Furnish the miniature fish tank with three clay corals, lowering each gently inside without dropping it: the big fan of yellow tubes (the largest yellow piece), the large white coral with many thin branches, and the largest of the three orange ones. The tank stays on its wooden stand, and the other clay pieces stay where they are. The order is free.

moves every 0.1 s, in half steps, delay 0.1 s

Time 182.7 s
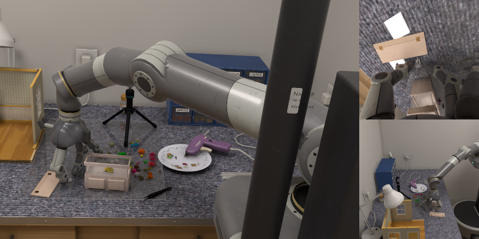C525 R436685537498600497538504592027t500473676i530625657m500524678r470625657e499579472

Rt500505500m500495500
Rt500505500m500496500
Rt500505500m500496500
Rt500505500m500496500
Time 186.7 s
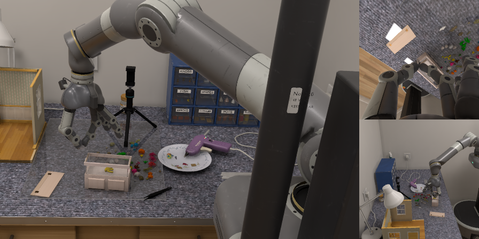C525 R446655536498600498574502567000t500487675i530609669m500511678r470609668e501549463

R532474498499532498500
R531480497501532497500
R531488497501532497500
R531496497501534497500
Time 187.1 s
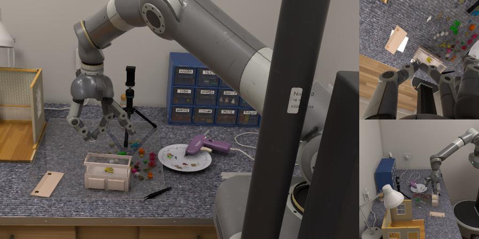C525 R453649535499600499589502546000t500487675i530609669m500511678r470609668e503541460

R532504498500534500500
R531510497500532500500
R529516498501530497500
R527522497501530497500
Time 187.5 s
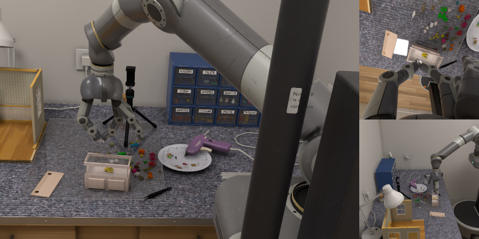C525 R460650534499600499598501519000t500487675i530609669m500511678r470609668e503538456

R519530497502526499500
R513532499502518499500
R509528499502512499500
R504520500500508500500
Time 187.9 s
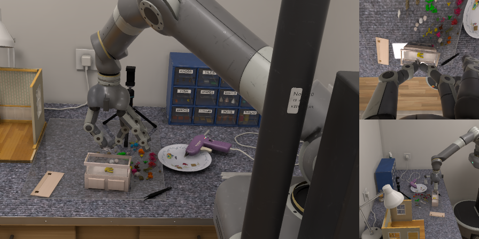C525 R464655534500600500600500502000t500487675i530609669m500510678r470609668e502539456

R502510499
hold
hold
R502508499
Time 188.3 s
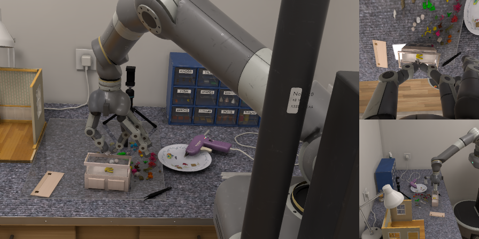C525 R464658534500600500600500499000t500487675i530609669m500510678r470609668e501541456

R503520498
R503532498
R501540497503502501500
R499544498
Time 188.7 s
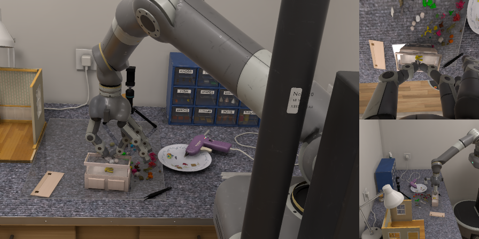C525 R465665534500600500600500498000t500487675i530609669m500510678r470609668e500544457

R499540498500500500500
R501528502
R500518500
R499508498
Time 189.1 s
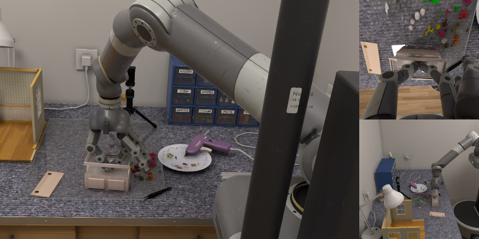C525 R465671534500600500600500498000t500487675i530609669m500510678r470609668e499547458

hold
hold
Rt500502500i500502499m500496499r500501499
Rt500498500i500508495m500501499r500507495
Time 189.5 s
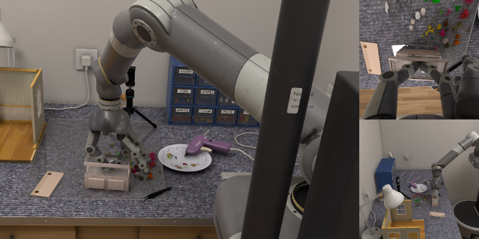C525 R465672533500600500600500498000t500487675i530609669m500510678r470609668e499548458

Rt500494500i500513490m500506500r500511492
Rt500493500i500511491m500508500r500511492
Rt500492501i500505496m500507501r500508494
Rt500494501i500508493r500506496
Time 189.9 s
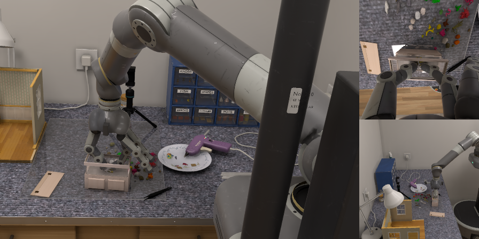C525 R465672533500600500600500498012t500481675i530619662m500517678r470621660e499548458

Rt500497500i500505496r500504497
Rt500499500i500503497
Rt500501500
hold
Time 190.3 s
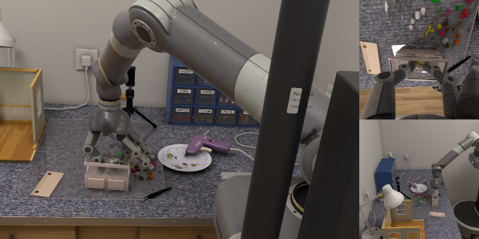C525 R465672533500600500600500498016t500479676i530624658m500518678r470625657e499548458

hold
R501488502
R501474502
R502452499
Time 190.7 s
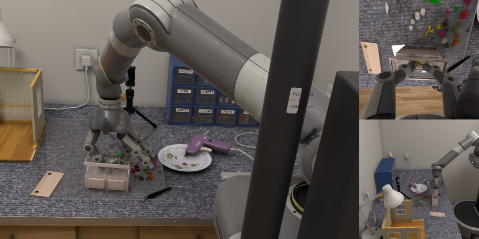C525 R465670534500600501600500498015t500480676i530624657m500518678r470625657e499547458

R501438497
R499446498
R500464500
R501482502
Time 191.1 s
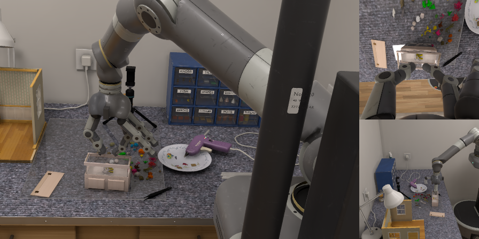C525 R465659533500600501600500498015t500480676i530625657m500518678r470625657e501541456

hold
hold
hold
Rt500497502m500504502
Rt500481506m500521506
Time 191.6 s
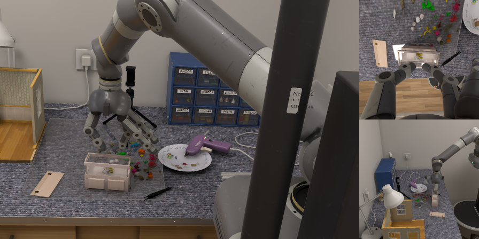C525 R465658533500600500600500498017t500479676i530625657m500519678r470625657e501540455

Rt500453507m500546506
Rt500440501m500559500
Rt500448495m500551494
Rt500468493
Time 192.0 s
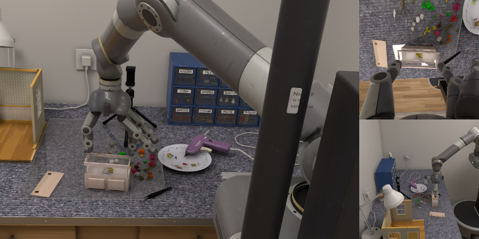C525 R465658533500600500600500498129t500425682i530625657m500577683r470625657e501540455

Rt500482494
Rt500489496
hold
Rt500506499m500493499
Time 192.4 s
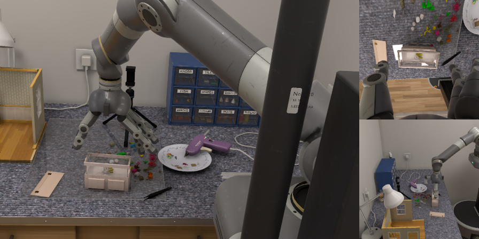C525 R465658533500600500600500498152t500408676i530625657m500590679r470625657e501540455

Rt500512500m500489500
Rt500511500m500489500
Rt500509499m500489499
Rt500508499m500490499
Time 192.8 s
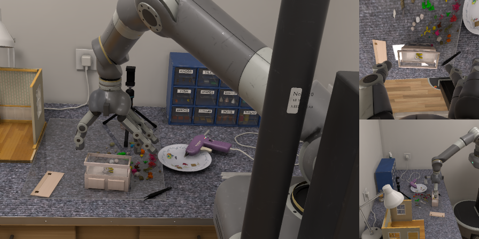C525 R465658533500600500600500498133t500420676i530625657m500576679r470625657e501540455

Rt500507500m500489500
Rt500507500m500488500
Rt500507500m500488500
Rt500508500m500488500
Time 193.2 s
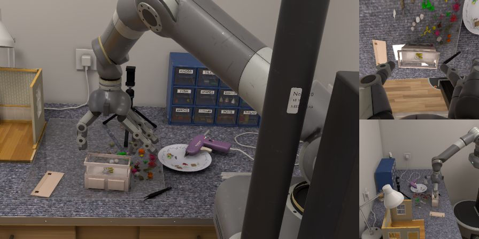C525 R465658533500600500600500498113t500427676i530625657m500563678r470625657e501540455

Rt500508499m500488500
Rt500508500m500488499
Rt500509500m500488494
Rt500510500m500488488
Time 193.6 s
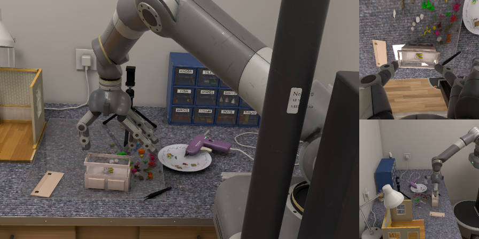C525 R465658533500600500600500498089t500436676i530625657m500548677r470625657e501540455

Rt500510500m500487484
Rt500510500m500489488
Rt500509498m500490494
Rt500511491m500491498
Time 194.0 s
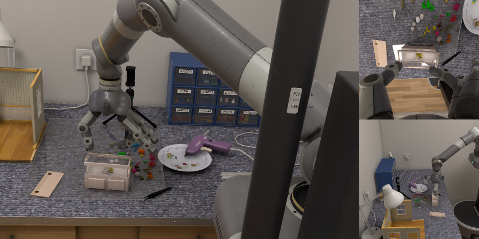C525 R465658533500600500600500498059t500448676i530625657m500531661r470625657e501540455

Rt500512487m500494500
Rt500512484m500496500
Rt500511489
Rt500509494
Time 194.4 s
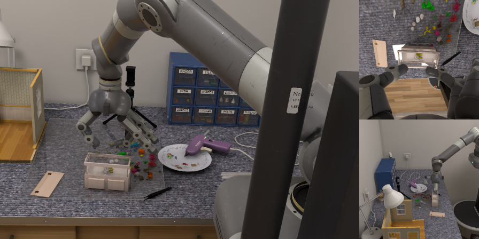C525 R465658533500600500600500498039t500463661i530625657m500525660r470625657e501540455

Rt500507499
Rt500506500
Rt500502501
R502498506503496501500t500503500
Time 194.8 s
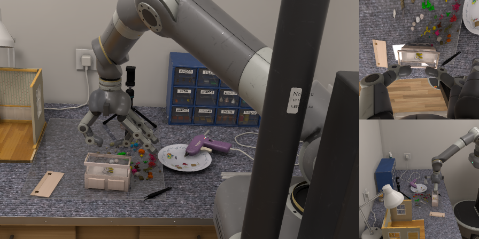C525 R465658533500600500600500498030t500471658i530625657m500524660r470625657e501540455

R508498516505490504500
R517494534513482509500
R527492557522470512500
R534492576529458512500
